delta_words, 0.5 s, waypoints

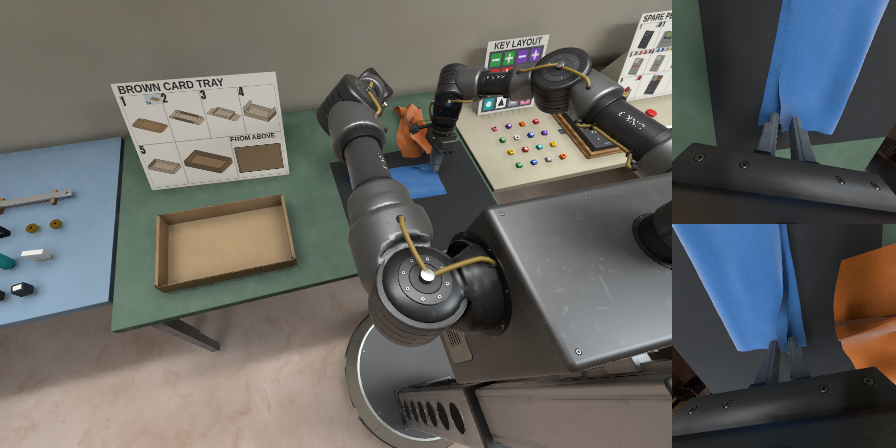R 357 798 665, 7 96 -27, -18 28 94, 14. L 99 798 621, 8 95 -30, 16 -31 -94, 17. Base. Camera 1606, 4 88 48, 100 -4 0

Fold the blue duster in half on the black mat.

R left 10 down 4 away 37 tipaway 9 ccw 1 tipleft 3 open 8 L left 6 down 3 away 38 tipaway 11 tipleft 3 open 6 B500500500
